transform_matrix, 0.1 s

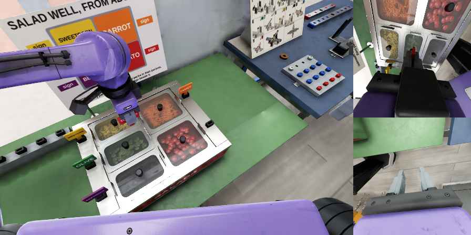R 338 -471 1063, 0 0 -100, 50 -87 0, 40. L 376 111 1028, -1 1 -100, -88 -47 0, 8. Base. Head -4 58. Camera 119 -5 1427, 53 -4 -85, -7 -100 0
right matrix: 0.866 0.500 0.001 0.338 0.500 -0.866 0.000 -0.471 0.001 0.001 -1.000 1.063; gripper: 0.040
left matrix: 0.467 -0.884 -0.006 0.376 -0.884 -0.467 0.013 0.111 -0.014 -0.001 -1.000 1.028; gripper: 0.008
base: 0.000 0.000 0.000
head: -0.071 1.012

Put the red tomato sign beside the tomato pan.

right matrix: 0.866 0.500 0.001 0.338 0.500 -0.866 0.001 -0.471 0.001 -0.001 -1.000 1.063
left matrix: 0.467 -0.884 0.000 0.386 -0.884 -0.467 0.001 0.039 -0.001 -0.001 -1.000 1.024; gripper: 0.000
base: 0.000 0.000 -0.001
head: -0.071 1.010
